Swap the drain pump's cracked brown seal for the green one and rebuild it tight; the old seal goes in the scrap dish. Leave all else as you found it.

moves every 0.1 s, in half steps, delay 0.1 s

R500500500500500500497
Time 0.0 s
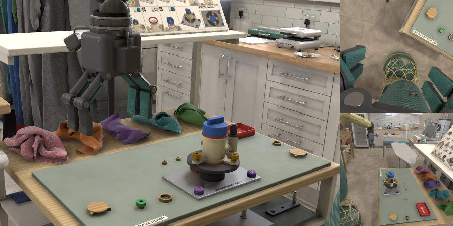C517 R480559424500600500568500574112e597474437

R506502513500504500500e506500517
R517504533500508500490e514500546
R528508560500514500500e523502582
R536510583500520500493e530508615
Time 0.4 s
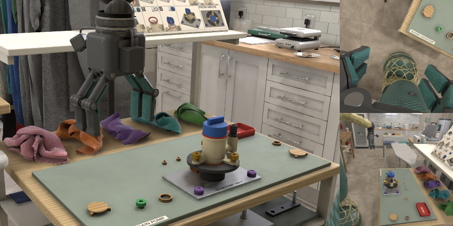C517 R484560431500600500572500569102e600474446

R541510593500522500500e536516632
R545510599500524500493e541524636
R546510602500524500500e543534635
R546510602500524500493e544544633
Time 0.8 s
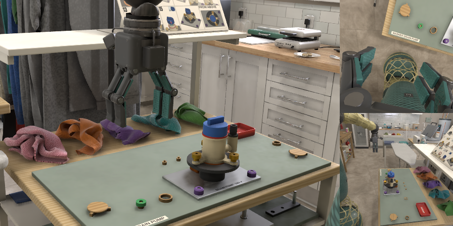C517 R493562452499600500583501556087e608479475

R546512602501524498500e548540607
R546514602501524498494e551524567
R545514599501524498500e553514540
R543512599501524498493e553510529
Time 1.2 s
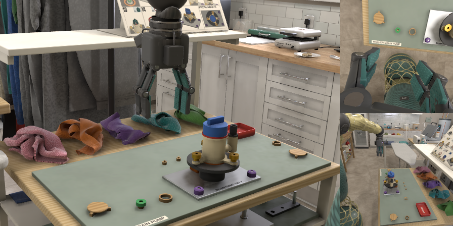C517 R503565474500600499592501540073e620486493

R544512601501524498500e552512527
R546510602502524501493e552512525
R545508597502524501500e550512522
R544508597503524499494e544512519
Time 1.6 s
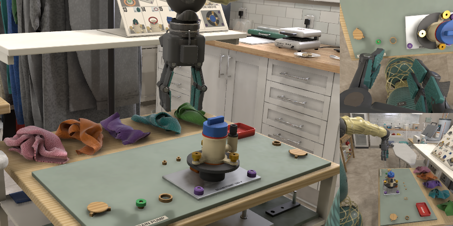C517 R513568496499600499597501522058e631489500

R544512597501524498500e542514519
R547512600501526498493e541514521
R548510603503526499500e541516521
R546510602503524499494e538516519
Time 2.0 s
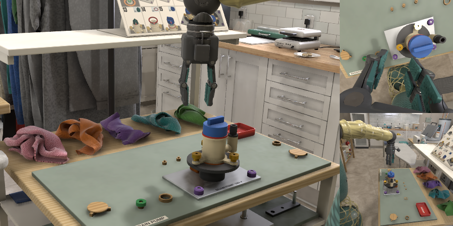C517 R523570518500600499600500504045e640493505

R545512599503524499500e534516518
R542510594502522501500e528514515
R535508576502518501500e522512511
R524504553501514498500e512508507
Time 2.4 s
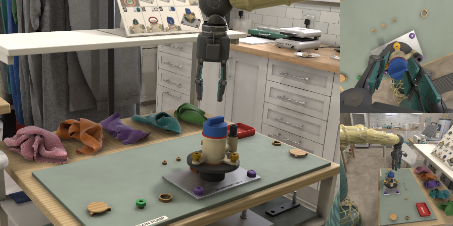C517 R532573538499600499599501487038e647497509

R512502529501508498500
R503498510503502499503
R500498500503500499503
R499498497502500501496
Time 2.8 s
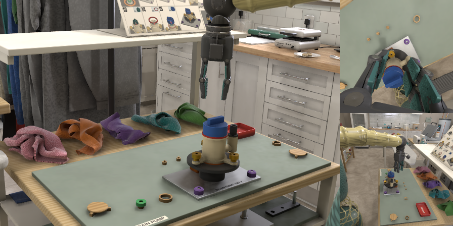C517 R534573542500600500599500484041e648497510

hold
R500500500500500500500
hold
hold
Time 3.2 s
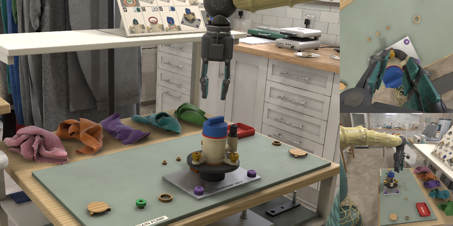C517 R534574542500600500599500484036e648497509

hold
R489518500
R479542498
R481566499500504500500e476508516
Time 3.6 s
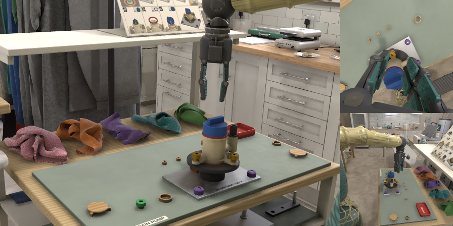C517 R531578542500600500599500484036e645497510

R492580499500512500500e483510517
R501586498500520500500e482508512
R503584497500526500503e483504506
R504572495499534502500
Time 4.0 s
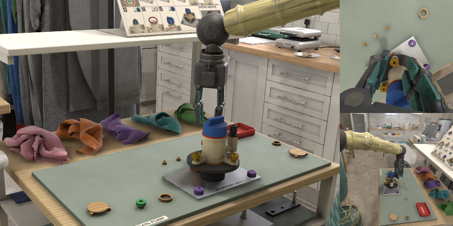C517 R531596542501600500596499471036e640499513

R504558495499540502497
R503540497502536501500
R503526497502528501500e485490490
R503512497500516500500e495496496
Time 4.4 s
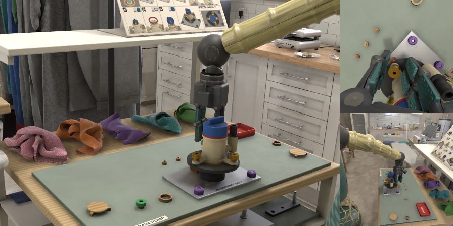C517 R532606541500600500585500447033e636497511

Re498500499
hold
hold
hold
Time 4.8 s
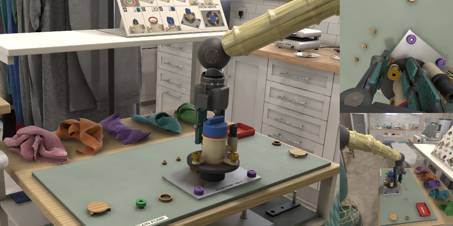C517 R532606541500600500584500445033e636497511

R500500500
hold
hold
R494500504500456500483e512524529
R487500506500412500500e521548556
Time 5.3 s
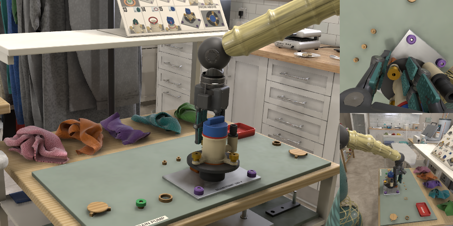C517 R531606541500600500590500456030e637499513

R484500507500396500500e521556562
R483500504500394500500e517554556
R483500500500394500500e512552552
R483500495499394502493e511550547
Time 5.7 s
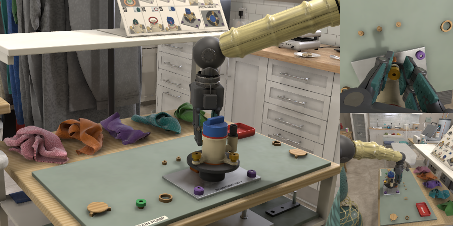C517 R528606541501600500595499533022e640510525

R483500493499394502504e509548542
R484500492499398502500e509546538
R488500493499422504500e508536529
R491500496499456504515e507520516
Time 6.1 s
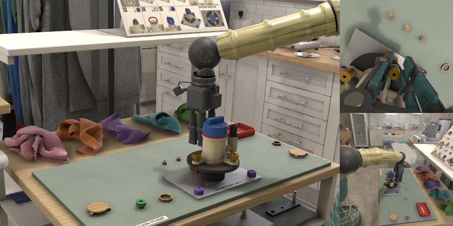C517 R526606540501600500550500586022e642519532

R496500505501518503509e501496496
R505500509500574500500
R512496507499602502500e499458465
R515496506499606502500e500456461
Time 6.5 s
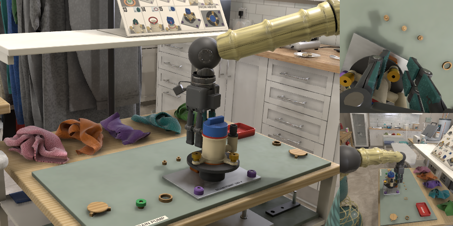C517 R527606541500600500580500560037e641514529

R517498507500606500500e495454457
R516498504501606498504e489450453
R513498499501606498500e484448448
R514500497500602500500e481448445
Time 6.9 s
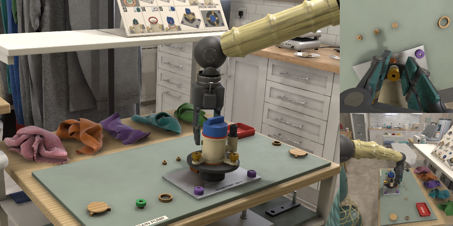C517 R530606542500600500599500484031e639504519

R510500495500578500500e482458452
R506498496500542500484e489478472
R496500500501478498500e505512515
R488500504500416500500
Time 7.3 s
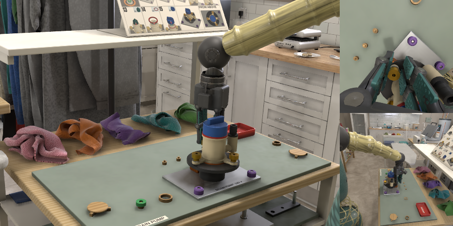C517 R531606542500600500591500458022e637500514

R483500504500388500500e523558563
R483500500502382501500e519562561
R482500497499382502504e515558555
R483500493499382502500e511554549
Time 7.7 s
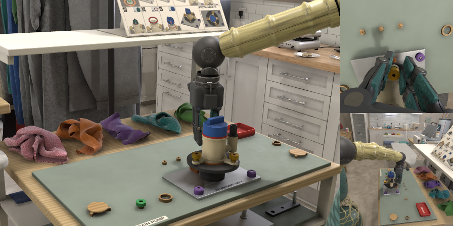C517 R528606542501600500592499540022e641511526

R485500490499382502500e510554545
R489500489499390502500e510550540
R495500491499430502500
hold
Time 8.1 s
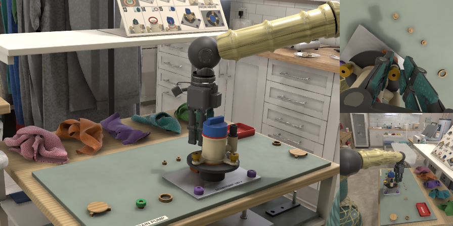C517 R526606540501600500542499591022e642520533

hold
hold
R502500505500542500514
R506500511499586502509e497470475
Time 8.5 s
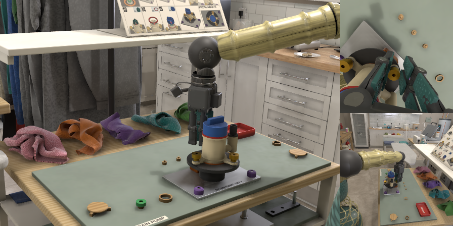C517 R526606540500600500551500586027e642519532

R509500510499604502500e497464469
R512500507500606500500e495458464
R513498505500606500500e491452458
R514498501500606500500e489450453
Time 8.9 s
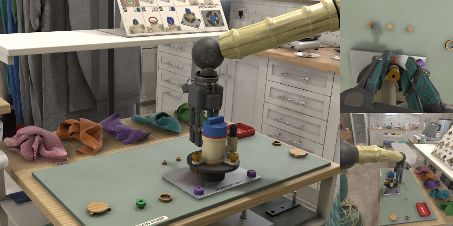C517 R528606542500600500597500524031e641510525

R515498500500606500500e486448447
R516498498500602500500e483448446
R510498495500578500500e483460455
R506500496500542500484e489478474
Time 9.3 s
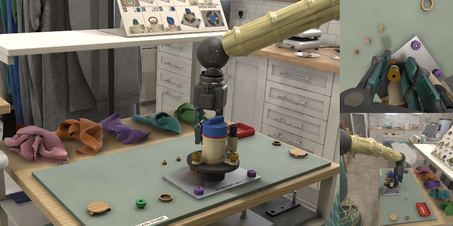C517 R531606542499600500589501455031e638499514

R497500501500480500500
R490498505500424500500e517540545
R485498505500398500500e520556559
R482498502500394500500e516556558
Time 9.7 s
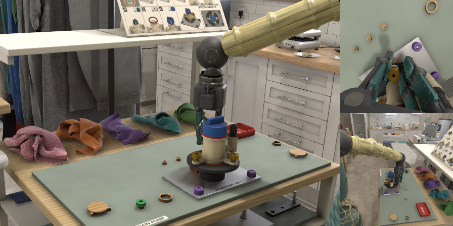C517 R530606542500600500600500493022e640505520

R482498497500392500500e512552552
R483498495499392502504e510550547
R484498492499394502500e507548542
R485498488499398502500e507546537
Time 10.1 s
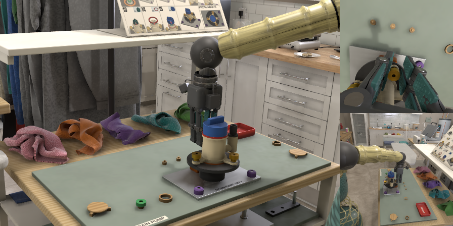C517 R527606541501600500575499566022e641516530

R489498489499420502500e506536528
R492498493499454502514
R497498501499516502509
R506500507499574502500e500474478
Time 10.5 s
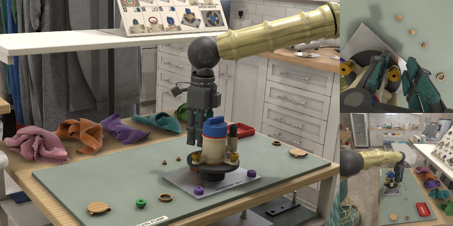C517 R525606540500600500552500585031e642519533

R512498509500602500500e499464470
R513498510500606500500e495458464
R515498506500606500500e493452457
R516498502500606500500e493450452
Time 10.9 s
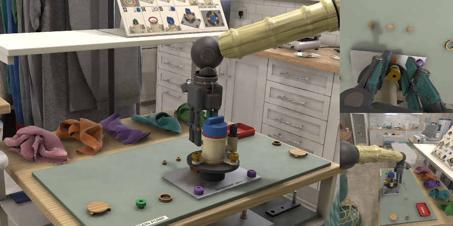C517 R528606542500600500597500524031e641510525

R516498498500606500500e488448448
R514500497500602500500e484448447
R510500495500578500500e485460456
R506500496500544500484e491478473
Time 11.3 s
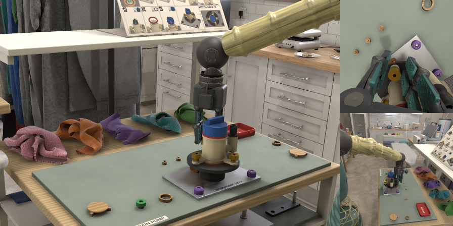C517 R531606542499600500589500455031e638500514

R499498502500482500500
R490498505500424500500e517540545
R485498505500398500500e520554559
R484498502500392500500e515554555
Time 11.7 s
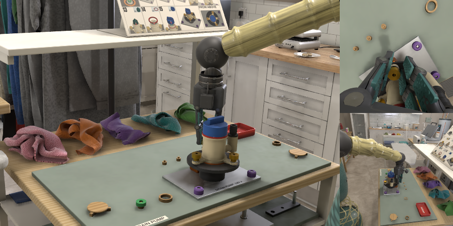C517 R530606542500600500600500493022e640506521

R482498497500392500500e512554552
R483498495499392502504e510552547
R484498492499392502500e507548542
R485500490499396502500e507546537
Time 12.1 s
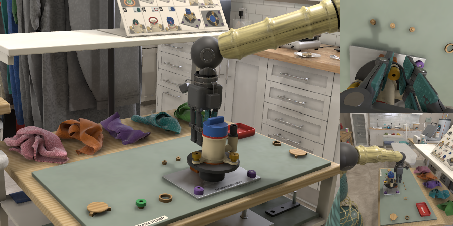C517 R527606541501600500575499567022e642516530

R488500491499420502500e506536528
R491500494499456502515
R497500501499520502509
R507500509499582502500e501472477
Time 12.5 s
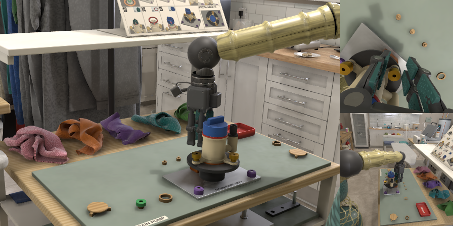C517 R525607540501600500554500584036e642519533

R513496511499610502500e501460466
R515498510500616500500e496452460
R517500507500616500500e492448454
R517498500500616500500e489444446
